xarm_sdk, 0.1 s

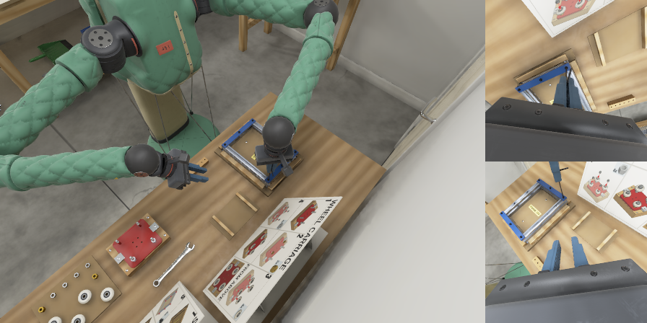R 661 -326 170, 41 58 -70, 81 -58 0, 22. L 796 -146 139, 0 0 -100, -64 -77 0, 2. Base. Camera 1018 -549 974, -32 37 -87, 74 67 2
right.set_servo_cartesian([660.8, -325.7, 170.3, -179.7, -45.4, 54.2])
right.set_gripper_position(171)
left.set_servo_cartesian([795.6, -145.9, 139.4, -179.9, 0.1, -39.5])
left.set_gripper_position(18)
base.move(0.0, 0.0, 0.0)

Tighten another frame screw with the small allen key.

right.set_servo_cartesian([660.7, -325.6, 170.4, -179.7, -45.4, 54.2])
left.set_servo_cartesian([796.3, -144.9, 138.8, -179.9, 0.2, -68.0])
left.set_gripper_position(0)
